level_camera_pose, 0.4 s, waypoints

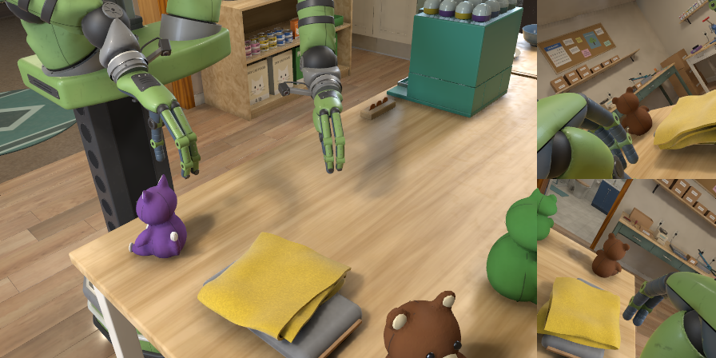R -184 407 733, 11 98 -17, 58 -20 -79, 105, tips 15 -19 143, 23 101 144, 6 102 144. L 92 497 846, 6 84 -54, -8 55 83, 39, tips 15 -14 146, 23 -68 144, 6 -68 144. Camera 613, -3 53 85, 100 6 0
R454602433511598483558480421105t500500500i500500500m500500500 L523624461506584446492555583039t500500500i500500500m500500500

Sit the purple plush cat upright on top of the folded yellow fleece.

R439606444512597479547476415106 L523624461506584446492555583038m500499500
